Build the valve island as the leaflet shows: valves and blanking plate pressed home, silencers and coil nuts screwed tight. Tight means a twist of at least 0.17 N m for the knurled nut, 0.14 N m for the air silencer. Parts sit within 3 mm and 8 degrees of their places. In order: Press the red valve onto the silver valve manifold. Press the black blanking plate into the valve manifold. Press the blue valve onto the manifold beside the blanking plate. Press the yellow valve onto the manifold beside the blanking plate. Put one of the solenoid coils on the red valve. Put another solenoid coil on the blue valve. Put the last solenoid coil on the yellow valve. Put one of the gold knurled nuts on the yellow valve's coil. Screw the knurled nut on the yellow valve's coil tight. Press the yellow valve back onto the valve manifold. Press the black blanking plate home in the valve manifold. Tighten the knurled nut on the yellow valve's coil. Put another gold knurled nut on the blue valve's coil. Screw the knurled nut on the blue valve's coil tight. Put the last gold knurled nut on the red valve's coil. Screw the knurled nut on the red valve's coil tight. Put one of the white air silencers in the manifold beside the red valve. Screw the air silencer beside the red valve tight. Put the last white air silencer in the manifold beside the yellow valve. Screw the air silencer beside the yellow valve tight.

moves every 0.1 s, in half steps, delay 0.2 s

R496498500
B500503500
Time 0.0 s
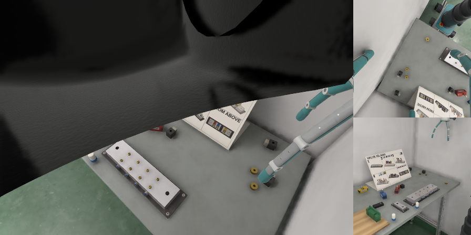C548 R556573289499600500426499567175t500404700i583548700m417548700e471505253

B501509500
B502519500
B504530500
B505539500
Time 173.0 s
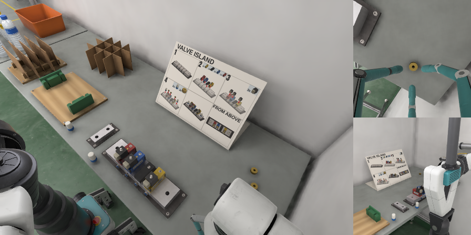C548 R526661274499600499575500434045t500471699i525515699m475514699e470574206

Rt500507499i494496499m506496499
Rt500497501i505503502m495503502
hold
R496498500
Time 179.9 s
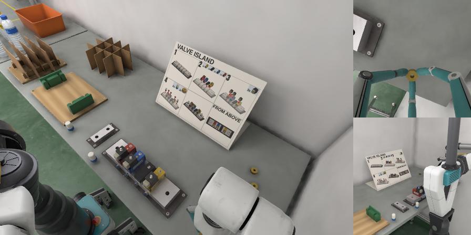C548 R519656281500600500567499426019t500484699i514508699m486508699e471574206

R456460544500516500500
R454462542500516500500
R452464545500518500500
R450466545500516502500
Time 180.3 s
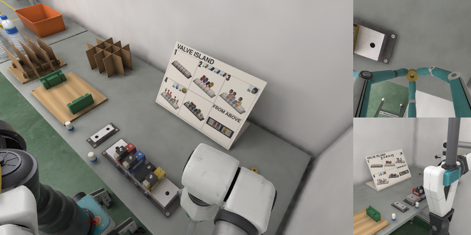C548 R512650289501600499559499420019t500484699i514508699m486508699e474576208

R450468547500516502500
R450470549500516500500
R450472551500518500500
R448474551500518500500
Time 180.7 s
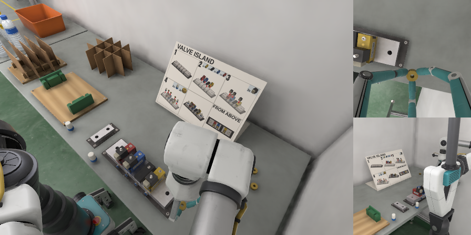C548 R504644297500600499551499414019t500484699i514508699m486508699e480578212

R446480551500518502500
R446486551500516500500
R446492551500516500500
R446498551500514500500
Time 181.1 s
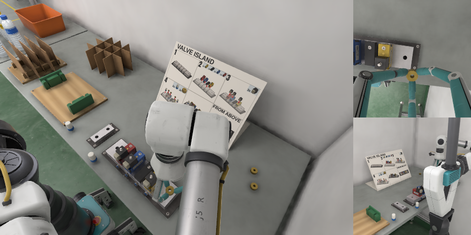C548 R495641306500600499541499409019t500484699i514508699m486508699e489582219

R446504551500514502500
R446508549500512502500
R457514538
R468518525500504500500
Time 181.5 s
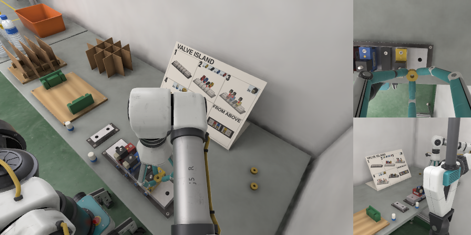C548 R486642315500600499533499406019t500484699i514508699m486508699e499589230

R483514510
R490506503t500509498i486493495m513491495
hold
R496498500
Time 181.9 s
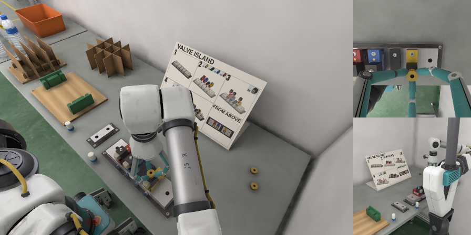C548 R483645318500600499531499405019t500484699i514508699m486508699e502592235

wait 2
R498500502
R498502502
R498504502
hold
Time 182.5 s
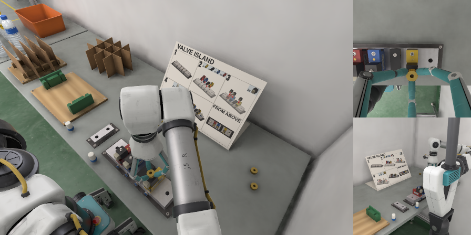C548 R483645318500600499531500405020t500483699i514508699m486507699e502592235

hold
R496498500
R496500500
hold
R496502500
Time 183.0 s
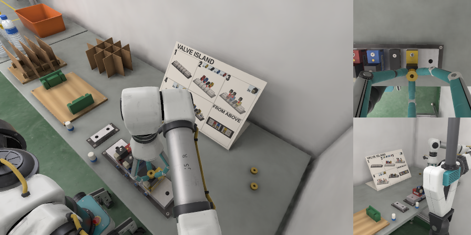C548 R483646319500600499531499405020t500483699i514508699m486507699e502592235

hold
R496502500
hold
R496502500
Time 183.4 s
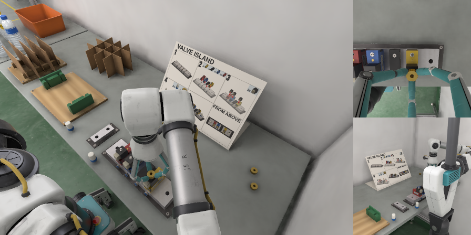C548 R483646318500600499531499405020t500483699i514508699m486507699e501592234

hold
R496500500
R498500500
R498500500
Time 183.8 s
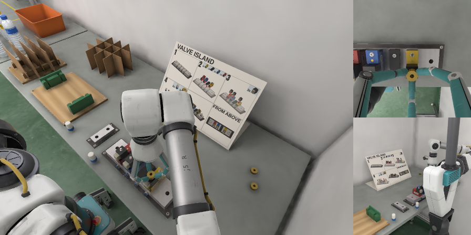C548 R483647318500600499531499405020t500483699i514508699m486507699e501592234

R498500500i487492495m514492494
R498500500
R498502502
hold
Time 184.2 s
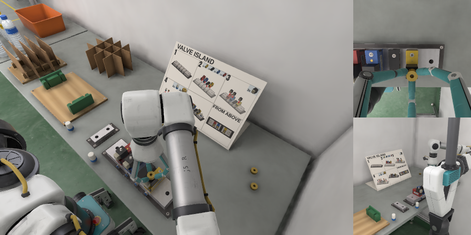C548 R483648318500600499531500405020t500483699i514508699m486507699e501592234

R498496500
R498496500
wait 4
R496500502
hold
hold
hold
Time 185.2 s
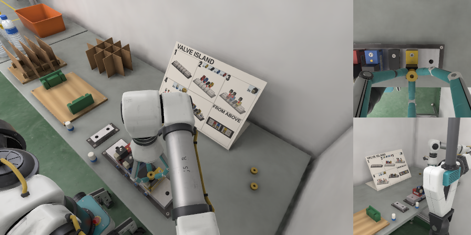C548 R483648318500600499531500405019t500484699i514508699m486508699e501592234

hold
Rt500509497m513493496
hold
hold
Ri488493495
hold
Ri488493496
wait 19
R498500500500508500500
R498500500500520500500
R498500500500532500500
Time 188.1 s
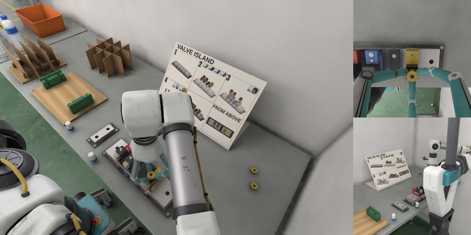C548 R483648318500600499530499405020t500484699i514509699m486508699e501592234

R498500500500536498500
R498500500500538498500
R496500500500538500500
R496500500500538500500
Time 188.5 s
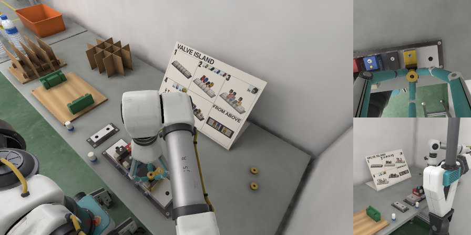C548 R483648318500600499511499401019t500484699i514508699m486509699e501592234

R498498500500538500500
R498498500500538500500i487494496m511492496
R498500500500538500500
R496500500500538500500
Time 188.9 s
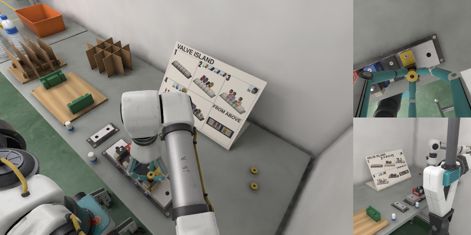C548 R483648318500600500488499401019t500484699i514508699m486509699e501592234

R496500500500538498500
R496500500500538498500
R498500500500538500500
R498500500500538500500
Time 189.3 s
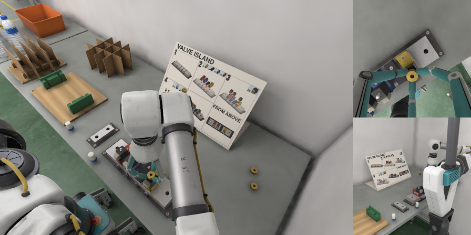C548 R483648318500600500465500406019t500484699i514508699m486508699e501592234

R498498500500538500500
R496498500500538500500
R496500500500538500500
R496500500500532500500i487495496m511491496
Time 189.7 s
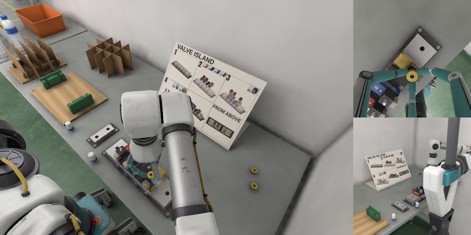C548 R483648318500600500444500417020t500484699i514508699m486508699e501592234

hold
hold
hold
hold
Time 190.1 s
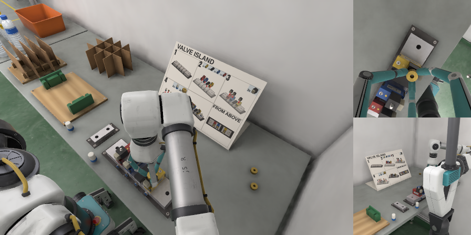C548 R483648318500600500433500426020t500484699i514509699m486508699e501592234

R496500500500518500500
R496500500500548500500
R496500500500576500500
R496500500500590500500
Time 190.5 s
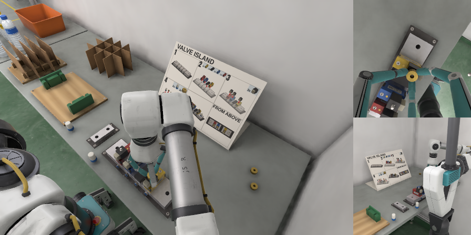C548 R482648318499600500425500433020t500484699i514509699m486508699e501592233

R496500500500594500500
R496500500498594500500
R496500500498594500500
R496500500500594500500
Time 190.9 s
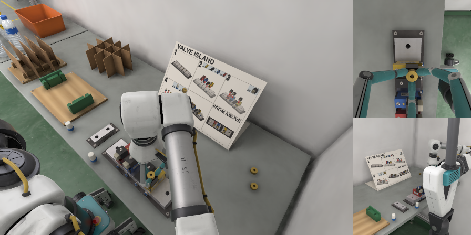C548 R482648318500600500401500483019t500484699i514509699m486508699e501592234

R496500500500596500500
R496500500500596500500
R496500500500594500500
R496500500500594500500
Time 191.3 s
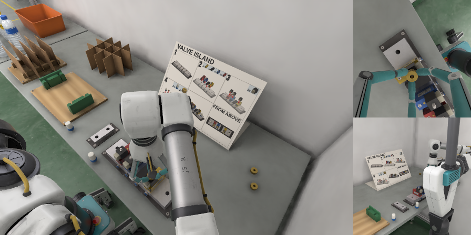C548 R482648318500600500408499540019t500484699i513509699m486508699e501592234

R496500500500578500500
R496500500500548500500i489493496m512493496
hold
hold
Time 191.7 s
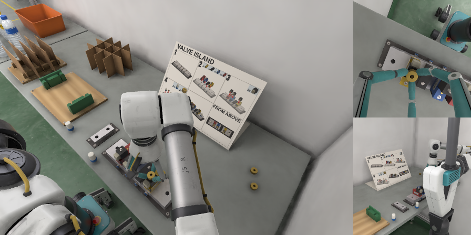C548 R482648318500600501437499578019t500484699i514509699m486508699e501592234

hold
R496498500t500506498i491496497m509494497
Rt500502499i497499499m503498499
Rt500499500i501500500m499500500
Rt500499500i501501500m499501500
Rt500498500i501501500m498501500
Rt500498500i502501500m498501500
Rt500497500i503501500m498501500
Ri503501500m498501500
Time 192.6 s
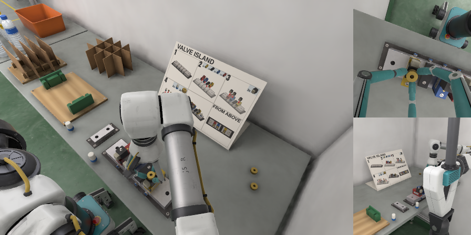C548 R482648318500600501439499579025t500481699i516510699m483510700e501592234

Ri502501500m498501500
Rt500499501
hold
hold
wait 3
